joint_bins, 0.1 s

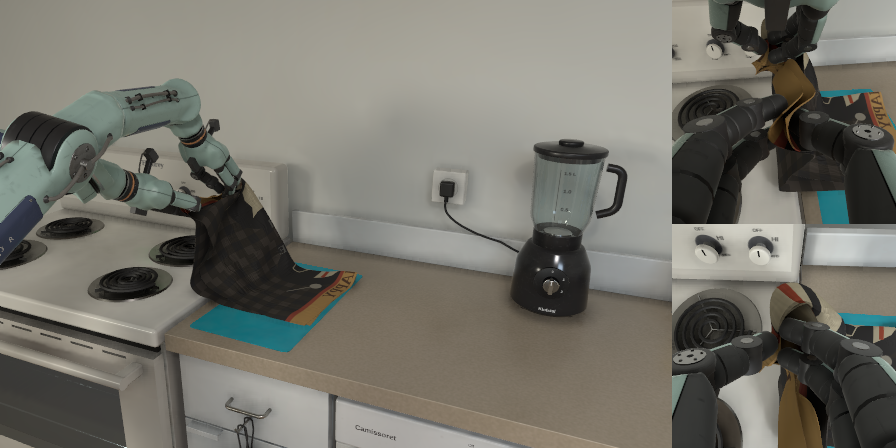R joints -15 57 -7 38 -36 60 89, 924 -140 233, 62 4 -78, -1 -100 -5, 0, tips 0 -17 175, 15 4 178, -15 4 178. L joints -9 60 49 87 78 -78 28, 777 -144 229, 89 -8 -44, -7 -100 4, 0, tips 0 12 177, 15 -6 177, -15 -6 178. Torso joints 486. Camera -138 -862 569, 88 35 -32, 38 -93 1

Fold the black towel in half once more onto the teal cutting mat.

134 127 132 128 126 129 105 0 128 128 128 128 128 128 128 128 128 122 133 127 118 129 131 104 0 128 128 128 128 128 128 128 128 128 128
